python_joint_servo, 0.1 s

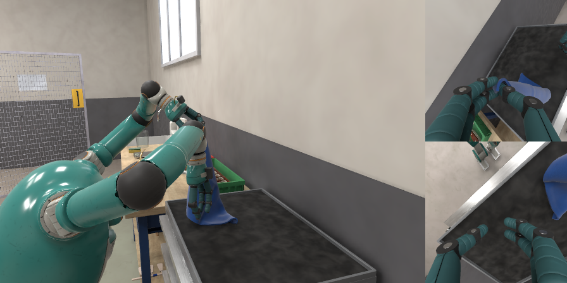R joints 132 85 -81 116 116 -97 8, 413 -236 1094, 7 -1 -100, 61 79 3, 27, tips 0 -23 145, 12 22 146, -12 22 146. L joints 137 62 -57 108 -92 86 -76, 485 27 1293, 69 -34 -63, -71 -47 -53, 0, tips 0 7 145, 12 -4 147, -12 -1 147. Torso joints 424. Camera 203 -1064 1469, 28 94 -19, 96 -29 -2
right.servo_j([2.306, 1.485, -1.416, 2.028, 2.027, -1.690, 0.147])
right.gripper.move(0.027)
right.move_thumb(0.000, -0.023, 0.145)
right.move_index(0.012, 0.022, 0.146)
right.move_middle(-0.012, 0.022, 0.146)
left.servo_j([2.383, 1.081, -0.994, 1.887, -1.605, 1.494, -1.326])
left.gripper.move(0.000)
left.move_thumb(0.000, 0.007, 0.145)
left.move_index(0.012, -0.004, 0.147)
left.move_middle(-0.012, -0.001, 0.147)
torso.move(0.424)

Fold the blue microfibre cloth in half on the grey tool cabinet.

right.servo_j([2.307, 1.487, -1.416, 2.029, 2.027, -1.690, 0.147])
right.gripper.move(0.028)
right.move_thumb(0.000, -0.023, 0.146)
left.servo_j([2.344, 1.114, -1.023, 1.840, -1.639, 1.502, -1.448])
left.move_thumb(0.000, -0.016, 0.132)
left.move_index(0.012, 0.014, 0.137)
left.move_middle(-0.012, 0.017, 0.136)
